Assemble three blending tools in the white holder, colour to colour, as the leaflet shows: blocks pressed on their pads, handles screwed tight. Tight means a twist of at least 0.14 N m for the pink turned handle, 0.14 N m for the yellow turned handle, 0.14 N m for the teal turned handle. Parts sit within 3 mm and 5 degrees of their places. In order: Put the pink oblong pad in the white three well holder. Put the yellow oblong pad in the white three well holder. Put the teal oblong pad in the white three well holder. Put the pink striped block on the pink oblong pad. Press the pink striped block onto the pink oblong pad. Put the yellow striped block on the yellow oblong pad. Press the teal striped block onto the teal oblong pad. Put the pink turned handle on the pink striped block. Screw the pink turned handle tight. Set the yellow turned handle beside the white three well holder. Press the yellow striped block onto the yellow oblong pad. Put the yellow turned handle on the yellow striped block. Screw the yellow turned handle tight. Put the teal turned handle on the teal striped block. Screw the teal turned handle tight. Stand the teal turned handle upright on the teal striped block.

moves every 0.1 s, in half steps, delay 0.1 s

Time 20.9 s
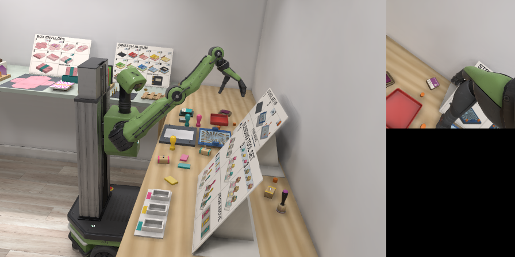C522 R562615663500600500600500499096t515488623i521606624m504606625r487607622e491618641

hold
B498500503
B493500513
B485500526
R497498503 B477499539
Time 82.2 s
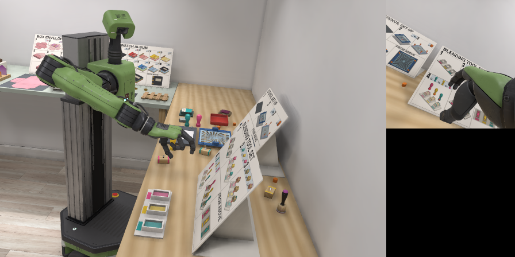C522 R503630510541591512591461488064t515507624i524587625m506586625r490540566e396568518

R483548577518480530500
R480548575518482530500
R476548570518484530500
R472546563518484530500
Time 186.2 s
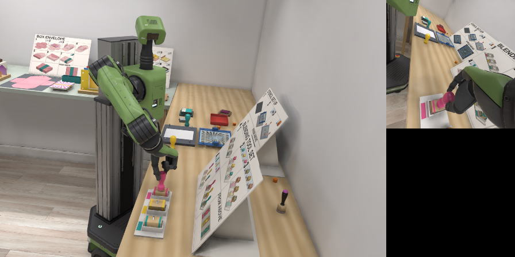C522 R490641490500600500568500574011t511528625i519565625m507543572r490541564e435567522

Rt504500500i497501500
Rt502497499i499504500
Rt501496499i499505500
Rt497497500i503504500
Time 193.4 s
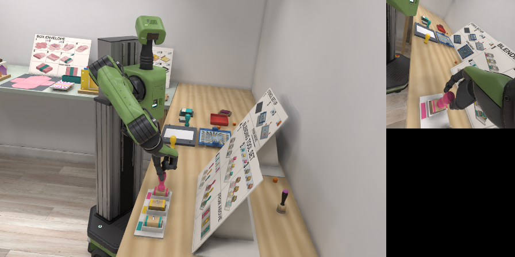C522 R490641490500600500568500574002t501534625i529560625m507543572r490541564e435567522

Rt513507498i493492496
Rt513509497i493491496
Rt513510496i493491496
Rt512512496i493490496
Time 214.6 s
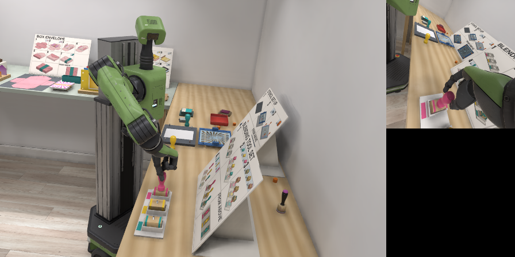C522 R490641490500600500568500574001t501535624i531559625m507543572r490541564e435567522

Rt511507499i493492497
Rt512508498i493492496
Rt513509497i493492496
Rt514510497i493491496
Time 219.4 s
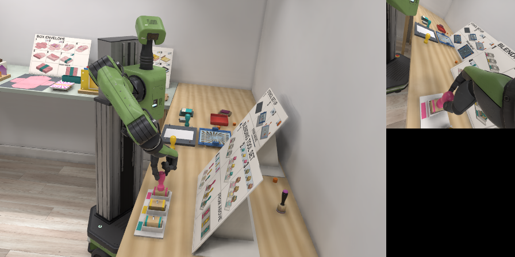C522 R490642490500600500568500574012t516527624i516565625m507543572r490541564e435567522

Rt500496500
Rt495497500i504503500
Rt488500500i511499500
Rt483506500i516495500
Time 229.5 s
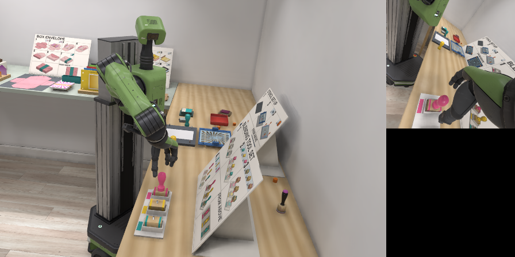C522 R490635490503600496543502590069t515505625i524589625m506588626r490541566e441565523

R501520501t500510500i500495500m500495500
R501522501i500495500m500495500
R500520503t500502500i500495500
R500512503t500502500i500495500
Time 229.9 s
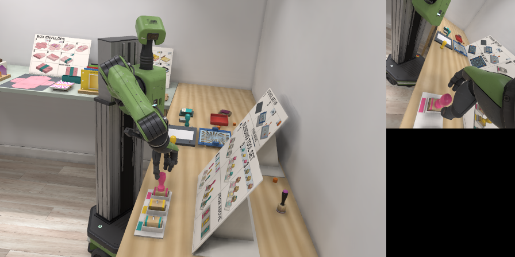C522 R490640490502600496542503591049t515515625i524581625m506579626r490541566e443566522

Rt500503499i500498500m500498499
Rt500513498i499494500m500494499r500500498
Rt500502500i500498500m500498500r500499500
Rt500511498i499493499m500493499r500500499
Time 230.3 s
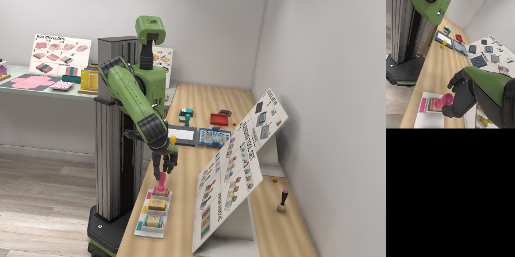C522 R490640490502600496542503591037t515523624i523576625m506574625r490540565e443567522

Rt500501501i500495500m500496501r500500502
Rt500502500r500500501
Rt500500501i501497501m500496501
Rt500503500i500496500m500495500
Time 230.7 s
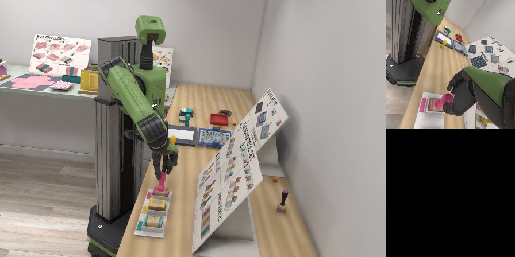C522 R490640490502600496542503591031t515525624i523571625m506570626r490540566e443566522

Ri500495500m500494500
Rt500504500i500494500m500494500
Rt500504500i500495500m500494500
Rt500499500i500495500m500499499
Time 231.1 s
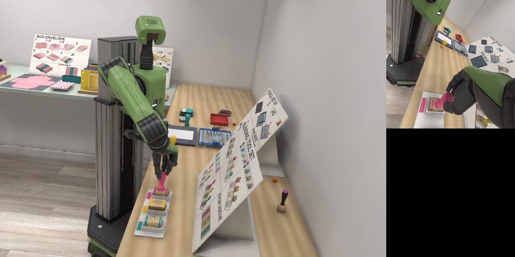C522 R490640490502600496542503591022t515527624i524566626m506564626r490540566e443566522

Ri500494500m500500499
Rt500508498i499496499m500495498
Rt502521494i499493497m500490496r500500497
Rt502523494i499493497m500490497
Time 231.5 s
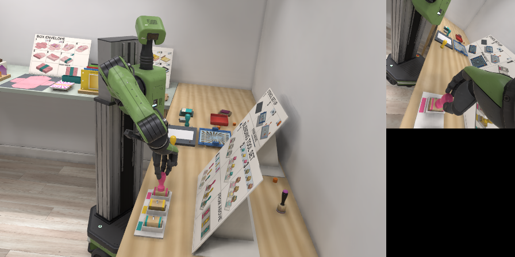C522 R490640490502600496542503591020t515527624i524562626m506562625r490540566e443566522

Rt502522493i499492497m500490496r500500497
R500504500t502522493i498491497m499488495r500500497
R500508500
R500510500t502523492i498490496m499487494r500500497
R500512500t503526490i498489496m499486493r500501497
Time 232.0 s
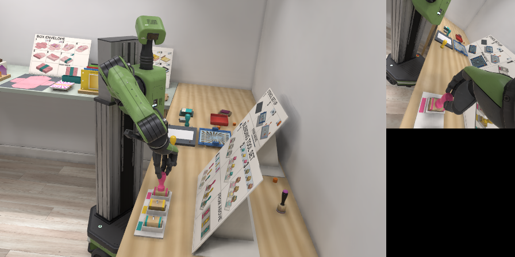C522 R490640490502600496542503591018t515529624i523562625m506562625r490540561e443567522

Rt504529489i498488496m499485493
Rt504531488i498488496m500484493r500501497
Rr500501498
Ri499487496m500484493r500501498
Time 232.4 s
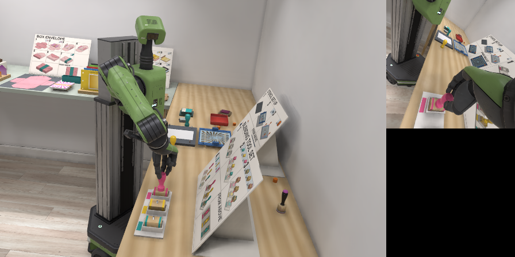C522 R490640490502600496542503591018t515529624i523562625m506562625r490541557e443567522

hold
R500510500500502500500
R500510500501506499500
R499510499503514500500
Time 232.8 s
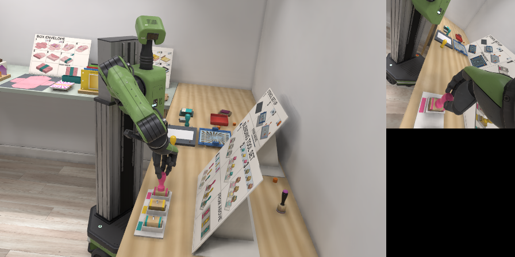C522 R490640490502600496543503590018t515529624i524561625m506562625r490542556e442566522

R499510499503522500500
R501510499504526501500
R501508499504528501500
R501508499506528503500
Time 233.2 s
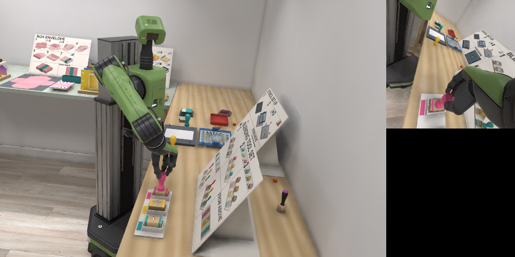C522 R490640490501600497556502583018t514529624i524561625m506562625r490542556e439566522

R501508499506526503500
R501508499507526504500
R501508499508526503500t506530488m499483491r500501500
R501508499508528503500
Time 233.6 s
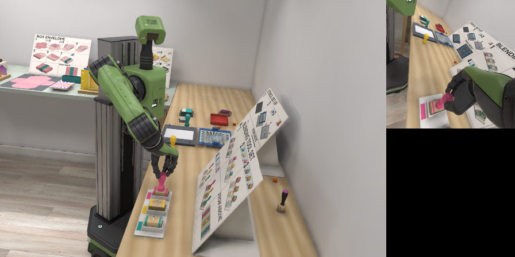C522 R490640490499600502572500569018t514529624i524561625m506562625r490542556e434566522

R501510499510528504500
R501510499511526506500
R501510499511526506500e486506497
R500508497511528506500
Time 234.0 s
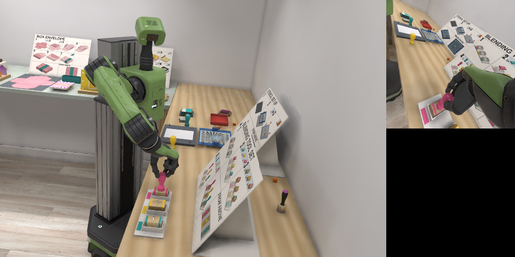C522 R490640490497600507583498556017t515529624i525561625m505562625r490543556e432568522

R501508499510526504500
R501508501508516503500
hold
hold
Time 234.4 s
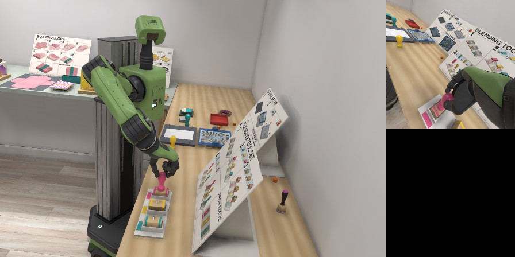C522 R490640490496599513590498543017t516529624i525562625m505562625r490543556e430567521

R501506501t502523492i497490496m500487494
R501502501t501508498i499497499m500495498
Rt500499500i500501500m500501500
R500502500500498500500t500498500i501502500m500502500
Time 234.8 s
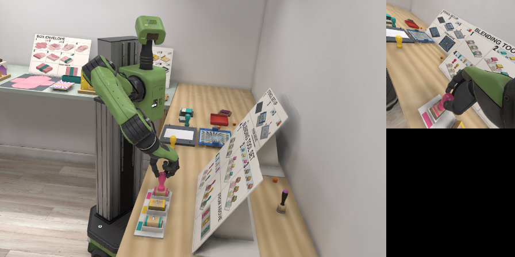C522 R490640490496599514590498543018t516529624i524562625m504562625r490543556e430567521

R499502501497492500500t500497500i500503500m500504500
R499500501494484497500t500497500i500504500m500505500
R500498503490474496500t500489500i500511500m501512500r500498504
R499496504489468494500t499491500i500510500r500497506
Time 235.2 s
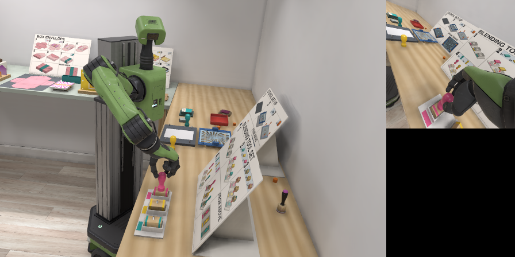C522 R490640490496599509585498553030t516523624i525568625m505568625r490543557e432567522

R499496504489466494500t499494500i499508500r500497507
R499496501489464494500t499499500i499503500m501502500r500499506
R499498501490464496500m501501500
R499500501492464497500
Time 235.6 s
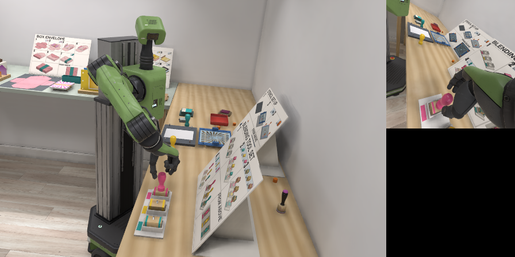C522 R490639490499600501571500571043t515517624i524575625m506575625r490540564e434566522

R499502501494466500500r500500501
R500502500494468500500
R501502501496474499500
R501500501499478499500
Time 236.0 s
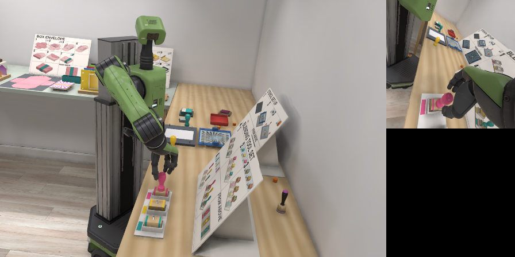C522 R490640490500600497552502585043t515518624i524576625m506576625r490540566e440566522

R500500503499482499500
R501502501499486499500
hold
R500500500
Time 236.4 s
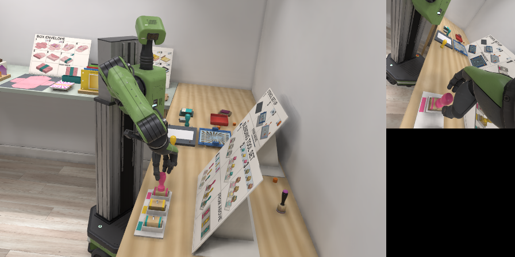C522 R490640490502600496541503591043t515518624i524576625m506576625r490540566e443567522

hold
Rt500505500i500495500m500495500
hold
Ri500495500
Rt500504500i500495500m500495500
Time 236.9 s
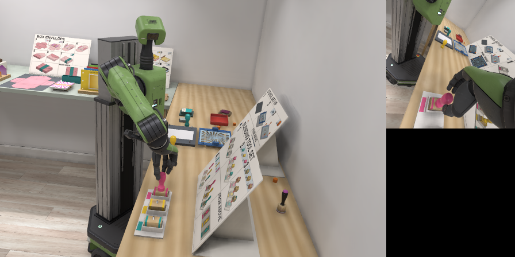C522 R490640490502600496541503591035t515522624i524571625m506572625r490540566e443567522

Ri500495500
Rt500503500i500495500m500495500
Rt500504500i500495500m500495500
Rt500504500i500495500m500495500
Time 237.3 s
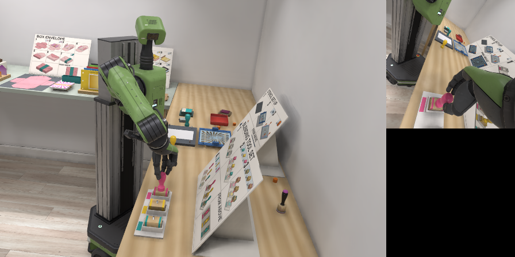C522 R490640490502600496541503591025t515525624i524565625m506566625r490540566e443567522

Rt500504500i500495500m500495500
Rt500499500i500499500m500495500
Rt500505499i499497499m500498499
Rt501517495i499492497m500494497r500501498
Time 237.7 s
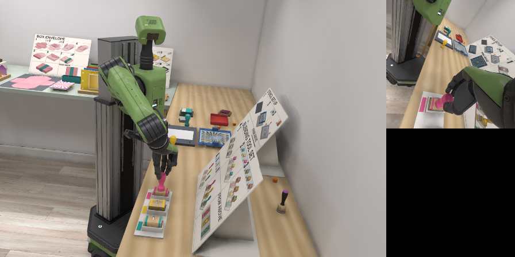C522 R490640490502600496542503591022t515525625i524562626m506562626r490540566e443567522

Rt502525492i498489496m500492495r500500497
Rt502522493
Rm499490496r500500497
R500504500r500500497
R500506500i498489497
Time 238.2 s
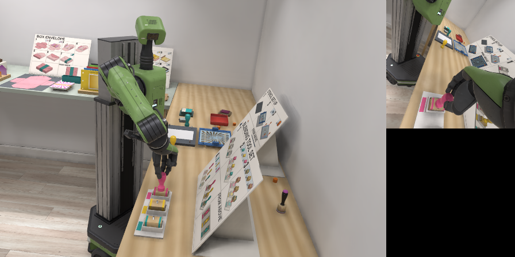C522 R490640490502600496542503591018t515529624i524562625m506563625r490540563e443567522

R500508500t503523492i498488496m500489495r500500497
R500510500t503526491i498487496m500487495
Rt504529489i498485494m500486493r500501497
hold
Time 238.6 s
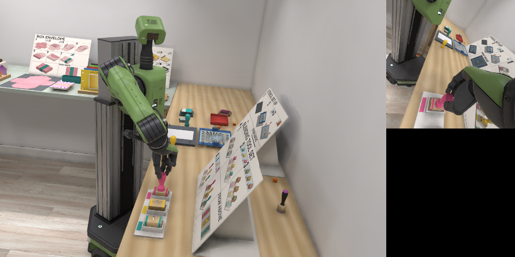C522 R490640490502600496542503591018t515529624i524561625m506562625r490540559e443567522

Rr500501498
Rt504530488i497486495r500501499
hold
R499510499501504501500
R499510499501508501500t504529489r500501499
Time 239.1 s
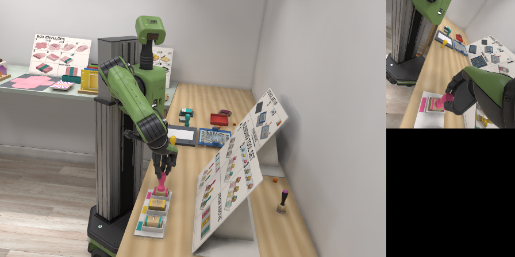C522 R490640490502600496542503591018t515529624i524561625m507562625r490542556e443567522

R499510499501514501500
R499510499503518500500
R500510500503520500500
R501510499503520500500
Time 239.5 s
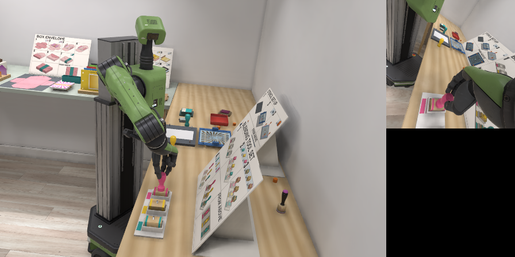C522 R490640490501600496549502587018t513529624i524561625m507563625r490543556e441567522

R501510499503518500500
R501510499504518501500t507529489m499484493
R501508499506520503500
R501508499506520503500
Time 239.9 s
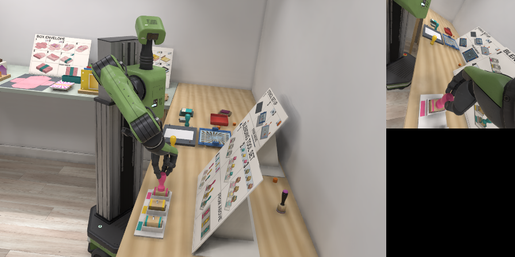C522 R490640490501600498560501580018t513529624i524561625m507563625r490543555e437566522

R501510499506518503500
R500510497506518503500
R501510499506520503500
R501510499506520503500t509529489
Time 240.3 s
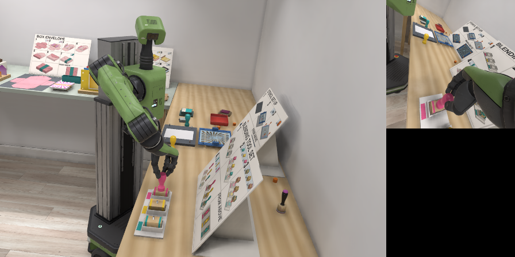C522 R490640490499600501570500571017t513529624i524561625m507563625r490543555e435566522

R501510499506520503500
R501510499507520504500
R500510497508520503500
R500510497508520503500
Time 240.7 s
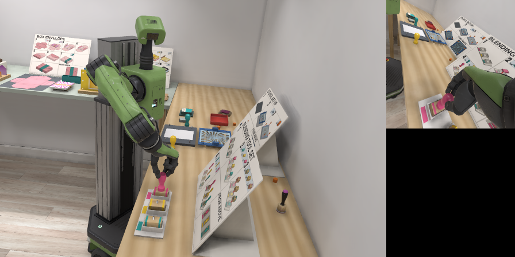C522 R490640490497600505579499561017t512529624i524561625m507563625r490543555e433567522

R501510499508520503500
R501510499508520503500t511529489m498483492
R501510499508520503500
R501510499507516504500
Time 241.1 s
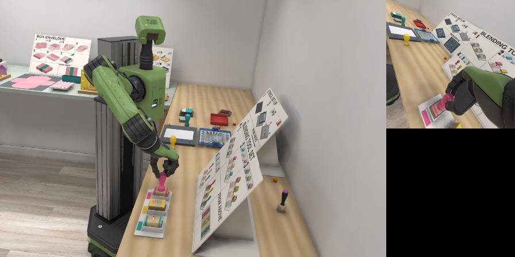C522 R490640490496599510587498550017t512530623i524560625m507563625r490543555e431567521

R501510499504510501500t513529488
hold
hold
hold
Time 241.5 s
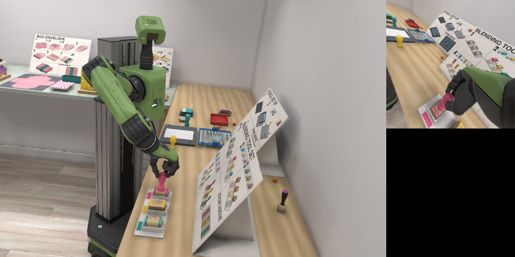C522 R490640490496599513590498544017t513530623i524561625m505562625r490543555e430567521

R500510500501502501500
hold
Ri497484494
hold
Rt507515496i498492498m501492497
R500508500t499500500i499500500m500499500
Rt500498500i500501500m500502500
R499506499t500498500i500502500m499503500
